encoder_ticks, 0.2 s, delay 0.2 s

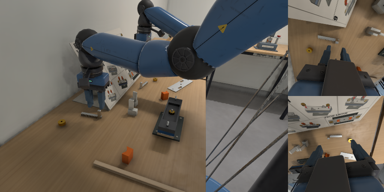R joints 13 19 93 0 -111 -13, 530 -319 157, 0 0 -100, 0 -100 0, 94. L joints -19 32 58 0 -89 -64, 590 38 77, 0 -1 -100, -99 -13 0, 35. Torso joints 765. Base. Camera 292 459 426, 23 -82 -52, -95 -30 6
2195,2263,3102,2048,780,1901,94,1831,2408,2707,2051,1032,1324,35,765,0,0,2048

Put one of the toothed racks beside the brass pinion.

2195,2262,3103,2048,779,1901,94,1828,2410,2695,2052,1042,1326,35,765,0,0,2048
